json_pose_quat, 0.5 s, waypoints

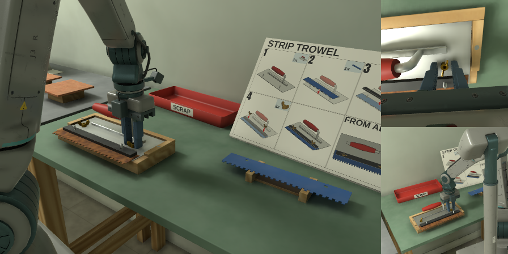R 411 133 48, 0 0 -100, 9 -100 0, 24. Base. Camera -32 -436 396, 69 60 -40, 66 -75 1
{"arm": {"position": [0.411, 0.133, 0.048], "rotation": [0.000, -0.999, -0.045, -0.002], "gripper": 0.024}, "base": [0.000, 0.000, 0.000]}

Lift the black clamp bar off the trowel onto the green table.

{"arm": {"position": [0.390, 0.134, 0.088], "rotation": [-0.001, -0.996, 0.094, 0.004], "gripper": 0.028}, "base": [0.000, 0.000, 0.001]}
